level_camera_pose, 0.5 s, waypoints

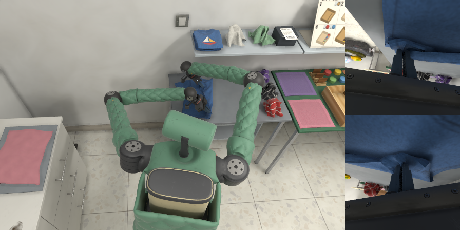R 262 1355 1322, 61 79 -6, -28 29 92, 3. L 289 1356 1083, 67 74 -7, 10 0 99, 4. Base. Camera 2120, 2 79 61, 100 -3 0
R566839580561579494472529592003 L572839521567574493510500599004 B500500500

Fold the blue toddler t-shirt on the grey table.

R566839581561579494472529592002 L573839520567574493510500599002
